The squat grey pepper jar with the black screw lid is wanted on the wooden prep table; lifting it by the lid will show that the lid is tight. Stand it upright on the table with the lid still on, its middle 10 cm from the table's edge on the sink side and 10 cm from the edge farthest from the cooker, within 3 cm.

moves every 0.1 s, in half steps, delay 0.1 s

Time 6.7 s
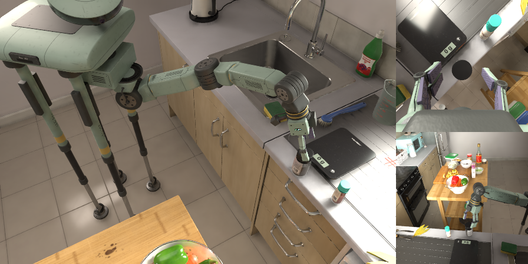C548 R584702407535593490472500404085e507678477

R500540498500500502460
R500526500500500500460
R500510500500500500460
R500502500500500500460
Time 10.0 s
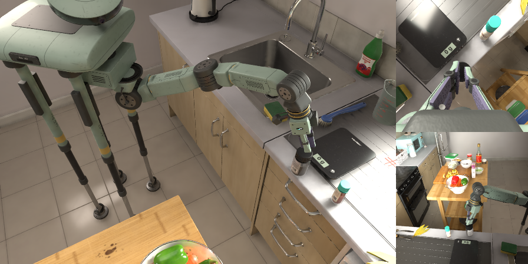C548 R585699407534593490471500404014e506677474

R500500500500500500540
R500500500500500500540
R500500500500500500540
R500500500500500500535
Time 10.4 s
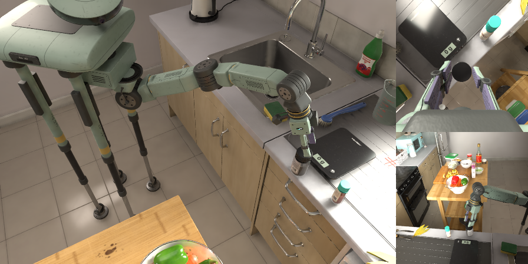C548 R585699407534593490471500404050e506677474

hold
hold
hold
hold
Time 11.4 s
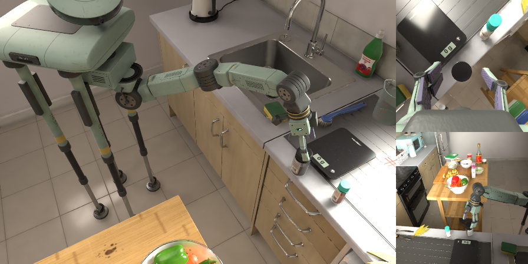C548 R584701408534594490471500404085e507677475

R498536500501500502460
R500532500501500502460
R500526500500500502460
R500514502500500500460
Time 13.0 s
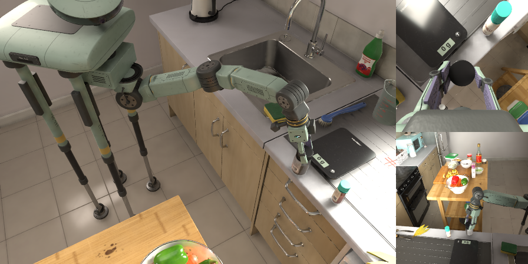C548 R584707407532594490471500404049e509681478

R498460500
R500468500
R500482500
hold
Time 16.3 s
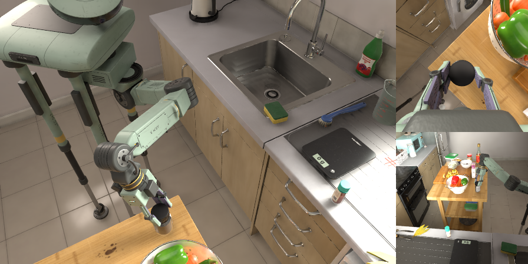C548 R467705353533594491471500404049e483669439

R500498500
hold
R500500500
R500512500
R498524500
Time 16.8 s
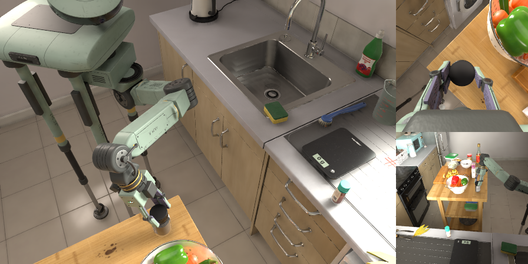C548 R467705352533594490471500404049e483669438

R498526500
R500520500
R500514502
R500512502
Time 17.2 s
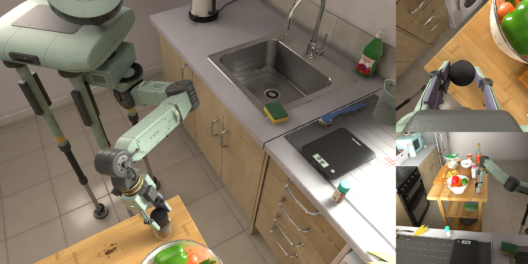C548 R467710352533594490471500404049e484671438

R500508500
hold
hold
hold
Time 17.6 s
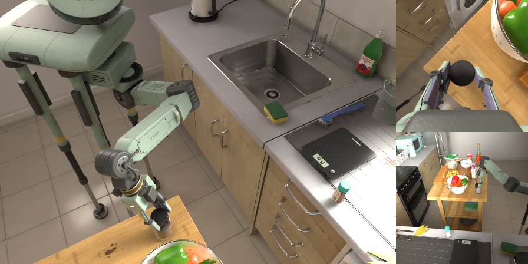C548 R467711352533594490471500404049e484672438

R500510500500500500519
hold
hold
hold
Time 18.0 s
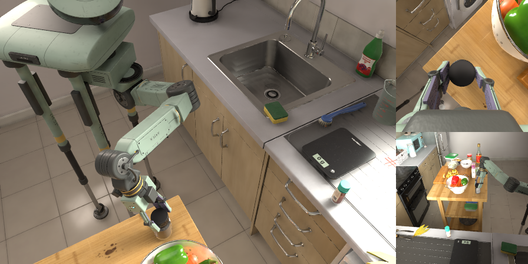C548 R467712352533594490471500404056e485672439

hold
hold
R500490500500500500522
R500472500
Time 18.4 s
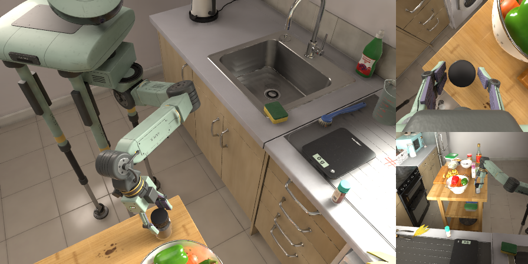C548 R467712352533594490471500404068e485672439

R498450501e488486499
R495428505
R479428519
R454444544
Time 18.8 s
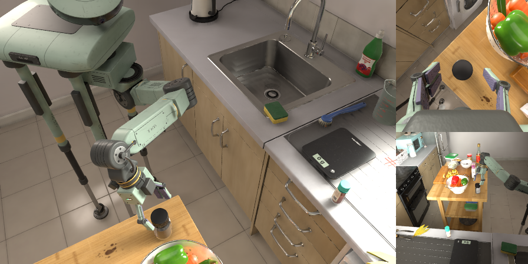C548 R466700353533594490471500404090e482669438

R438468559
R435484562
R443494554
R457496541
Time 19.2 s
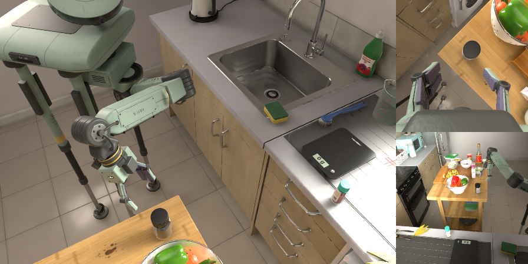C548 R453694365533594489471499404090e481663443

R475498525
hold
hold
R500502500
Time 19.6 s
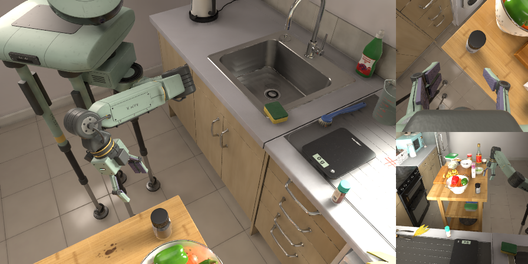C548 R449693370533594490471500404090e482661445

hold
hold
hold
hold
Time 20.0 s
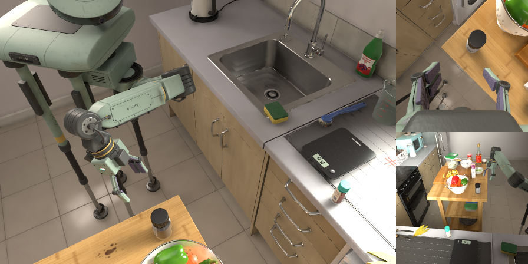C548 R449693370533594490471500404090e482661445

hold
hold
hold
hold
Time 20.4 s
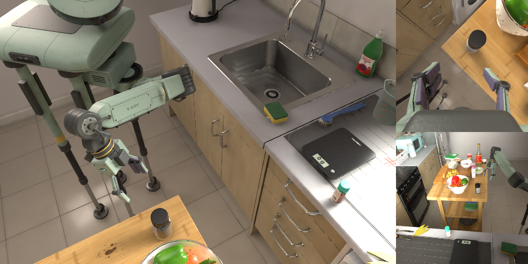C548 R449693370533594490471500404090e482661444

done
